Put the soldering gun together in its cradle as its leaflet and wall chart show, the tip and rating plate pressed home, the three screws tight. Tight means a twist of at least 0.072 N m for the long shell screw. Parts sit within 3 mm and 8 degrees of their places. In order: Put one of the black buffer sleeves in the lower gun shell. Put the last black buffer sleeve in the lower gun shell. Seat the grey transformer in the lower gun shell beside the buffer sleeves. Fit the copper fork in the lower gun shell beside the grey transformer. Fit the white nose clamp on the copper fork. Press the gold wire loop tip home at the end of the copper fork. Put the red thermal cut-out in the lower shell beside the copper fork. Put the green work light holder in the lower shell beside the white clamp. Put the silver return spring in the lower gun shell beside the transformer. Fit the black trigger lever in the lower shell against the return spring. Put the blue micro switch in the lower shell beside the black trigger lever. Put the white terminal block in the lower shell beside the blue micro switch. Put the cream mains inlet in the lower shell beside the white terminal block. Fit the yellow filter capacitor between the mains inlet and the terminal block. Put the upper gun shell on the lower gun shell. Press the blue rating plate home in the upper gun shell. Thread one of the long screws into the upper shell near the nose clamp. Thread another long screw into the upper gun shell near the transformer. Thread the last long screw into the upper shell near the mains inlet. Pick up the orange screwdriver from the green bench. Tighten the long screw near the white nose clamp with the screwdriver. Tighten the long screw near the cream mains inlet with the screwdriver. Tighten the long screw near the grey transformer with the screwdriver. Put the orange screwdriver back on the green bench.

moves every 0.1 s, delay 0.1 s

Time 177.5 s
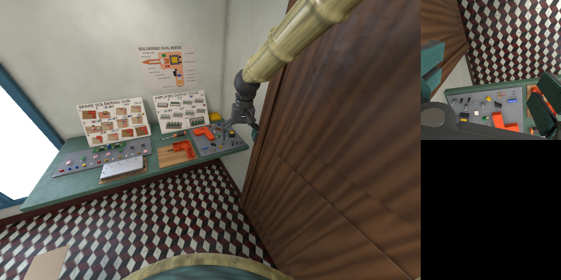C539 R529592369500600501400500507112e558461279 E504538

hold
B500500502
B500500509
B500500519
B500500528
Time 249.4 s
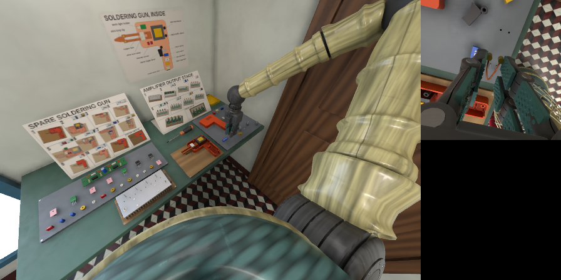C548 R522639392499600499566500425021e601503348 E473547

R445497480499500501500
R445500479499500502500e457494516
R445501480498500502500e459497516
R445501480e456497514
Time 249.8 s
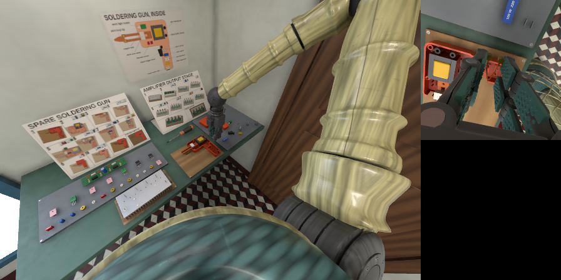C548 R498639383498600498566499425021e581498355 E473547

R445500480499500502500
R445500479
R445500480499501502500
R445502480499501502500e455502508
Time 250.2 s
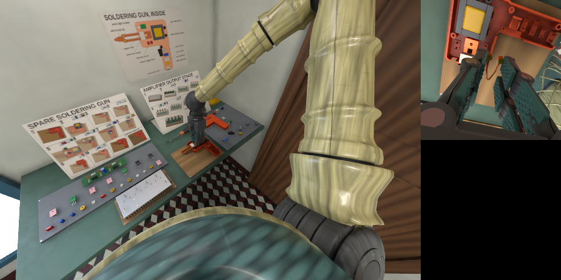C548 R475639374497600497566499425021e559496358 E473547

R448505482499500502500e457505508
R459513485499500502500
R471520489499500502500
R485520494
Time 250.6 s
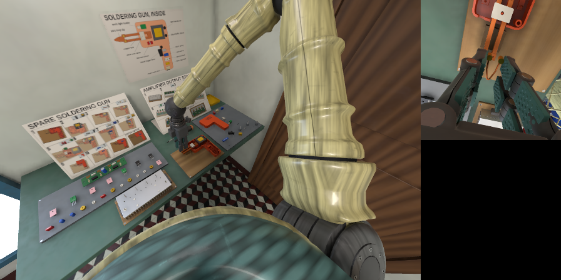C548 R457644368495600495566499425021e541499361 E473547

R496517499
R500509500
hold
hold
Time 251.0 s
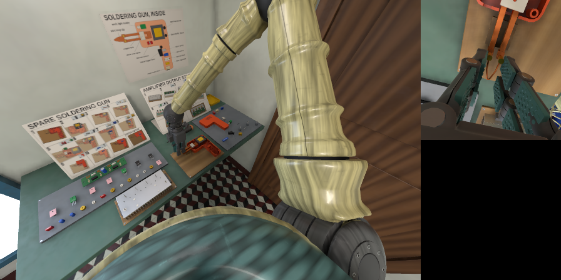C548 R456648367495600495566500425021e538501362 E473547

hold
hold
hold
R499500499501500499500
R499501499502500498500
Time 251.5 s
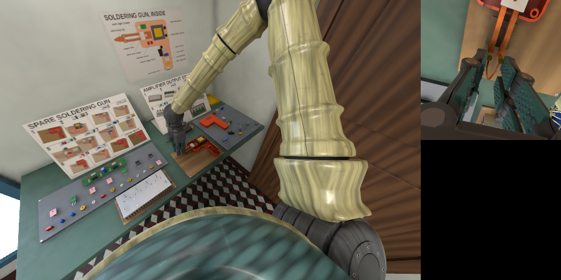C548 R455648367495600496566500425021e537501362 E473547

R499502499
R500503499
R501505500
R500505500
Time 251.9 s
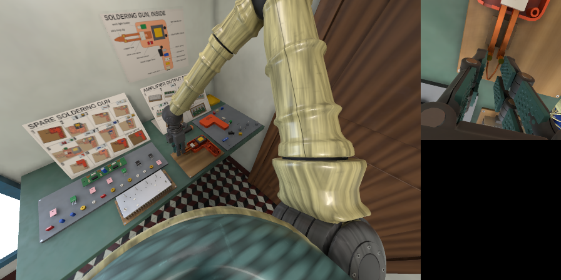C548 R455650367496600497566500425021e534500362 E473547

hold
hold
R500501500
hold
hold
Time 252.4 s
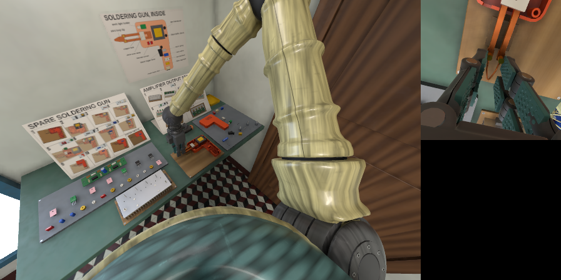C548 R455650367496600497566500425021e534500362 E473547

R500502500
hold
R500503500
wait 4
R500504500
R500505500
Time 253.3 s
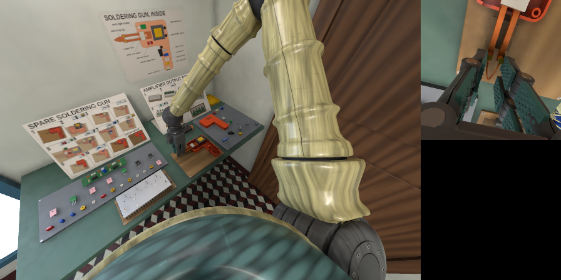C548 R455651367496600497566500425021e533500362 E473547

R500506500
R500506501
R501506501
R501506501
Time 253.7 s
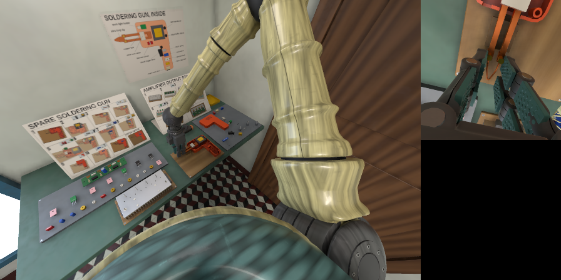C548 R456652367496600497566500425021e533501362 E473547

hold
hold
hold
R500502500
R500500500
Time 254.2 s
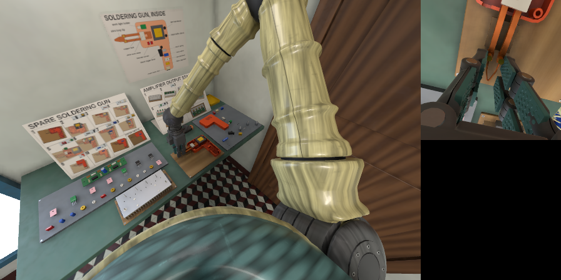C548 R456652367496600497566500425021e533501362 E473547

R500498500
R499497500
R499497499
hold
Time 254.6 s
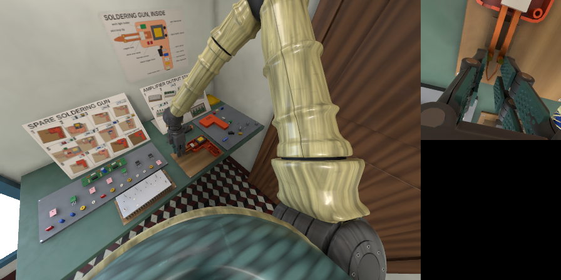C548 R455651367496600497566500425021e533501362 E473547

hold
R500501500
R500503500500500500515
R500502500500500500506
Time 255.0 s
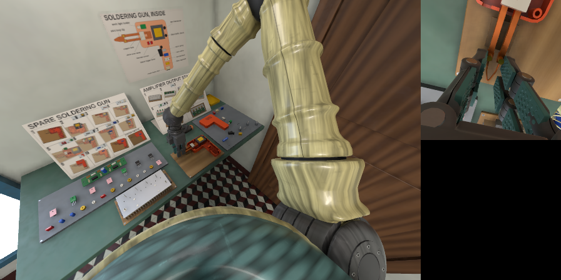C548 R456652367496600497566500425022e533501362 E473547

hold
hold
R499500499
hold
hold
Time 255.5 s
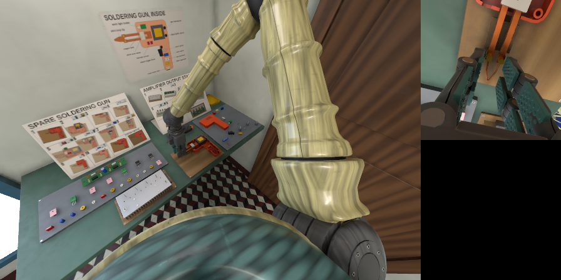C548 R455652367496600497566500425027e533501362 E473547

hold
R500491500
R501482502500500500505e516494498
R506476512499500501500
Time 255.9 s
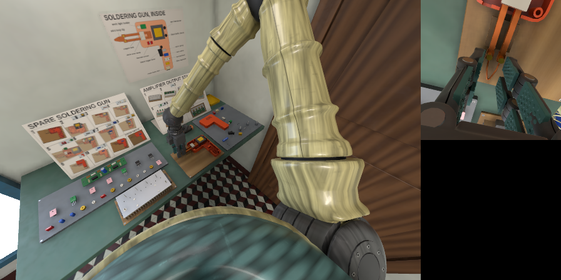C548 R455649367496600497566500425027e536500361 E473547

R512477525498500502500
R518485539497499503500
R522493547497498503500
R524498551497498504500
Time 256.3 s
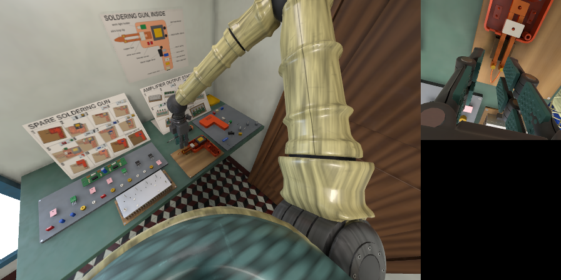C548 R461641380493600494567500426032e555505365 E473547

R524500551496499504500e543532513
R525500551496499503500e538532511
R524500552497499503500e532529509
R523499552497499504500
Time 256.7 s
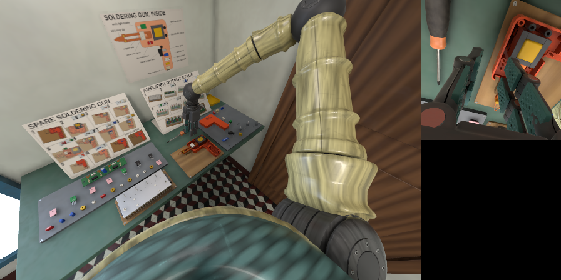C548 R472641403488598487569499427032e572518370 E473547

R524500551497499504500
R524500551497498504500
R524500551497498503500
R523499551497499503500
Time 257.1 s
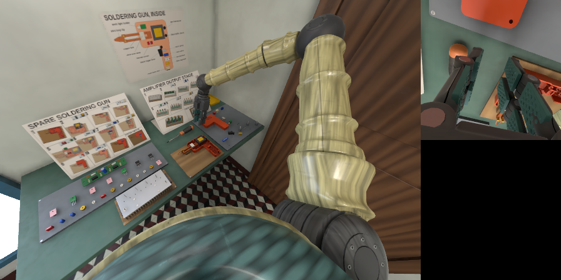C548 R483641426482597481571499429032e579530374 E473547

R523499551497499503500e502527509
R523500551498499504500
R523503549498499504500
R519507541498499503500
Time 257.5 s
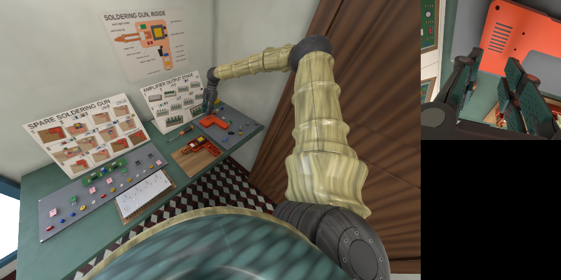C548 R494641449477594476572500430032e578542378 E473547

R513510532498499502500
R507513517
R501513505
R499507499
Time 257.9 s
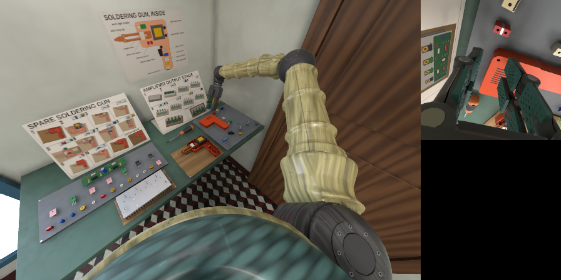C548 R499646460475593473573500431032e573550380 E473547

hold
hold
hold
hold
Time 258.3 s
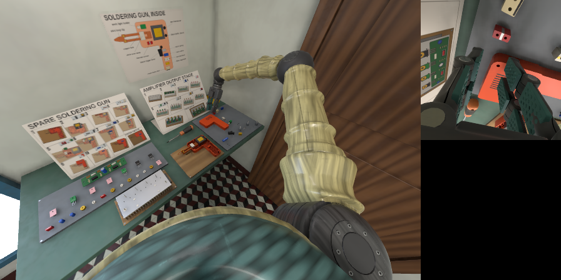C548 R499647460475593474573500431032e573550381 E473547

R502503503500503500500
R505506506500505500500
R505508505500504500500
R502509502
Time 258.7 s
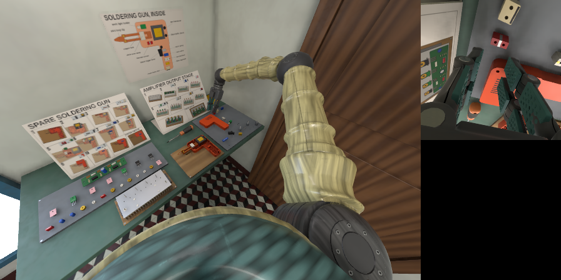C548 R501649462474593475569500428032e574551381 E473547

R500509501
R500507500
R500504500
hold
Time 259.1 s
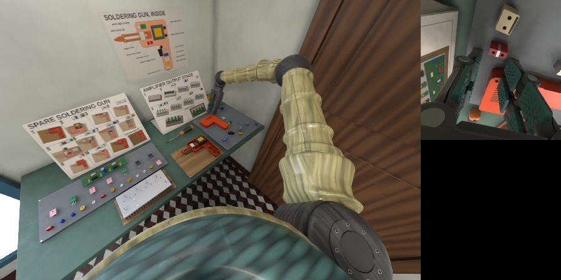C548 R501653462474593475569500428032e573553381 E473547

R499499499
R499499499500500500484
hold
hold
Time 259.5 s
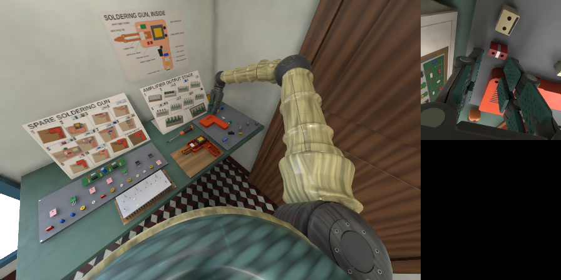C548 R501653462474593475569500428021e573553381 E473547

hold
hold
R500499499500500499493
R500499499500500499504
hold
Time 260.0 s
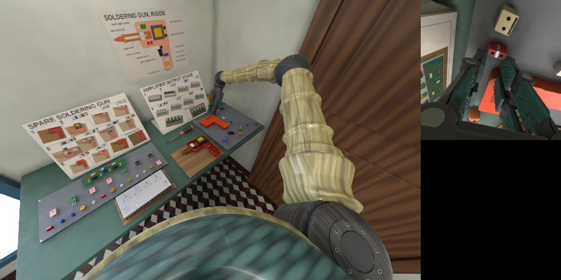C548 R501653462474593475569499428021e573553381 E473547

hold
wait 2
R499489500
R499478498
R497466489501495500500e511483494
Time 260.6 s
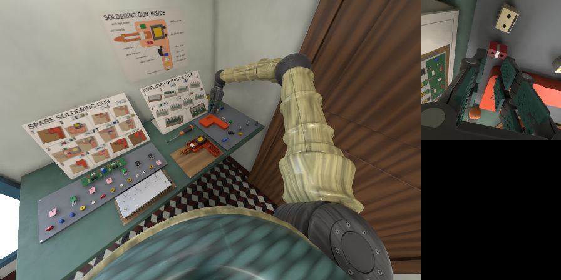C548 R501648462474593475569500427021e573550380 E473547

R495462476500489500500
R491471460500481500500
R488486447499474500500
R487496442499470500500
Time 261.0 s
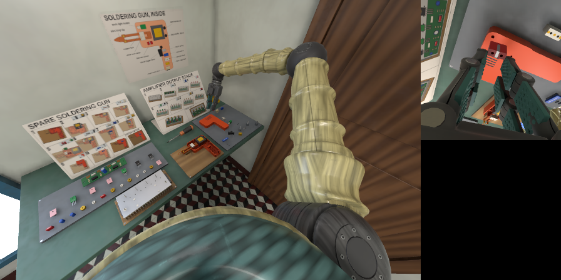C548 R497637446481594470586500448021e580541377 E473547

R487499441499469500500
R487500440499470500500e504491496
R486499441499470500500e502492497
R487500441499470500500e498492498
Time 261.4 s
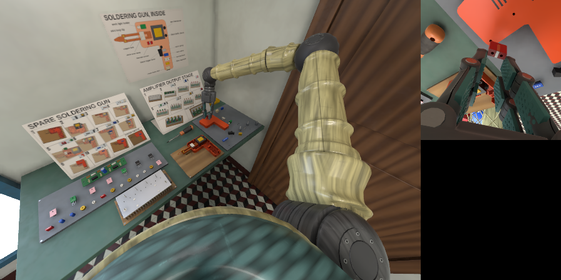C548 R492637421497594465600500492021e582536375 E473547

R487500441499470499500e495491498
R487500441499470499500
R487500442499470500500
R486502443499470500500
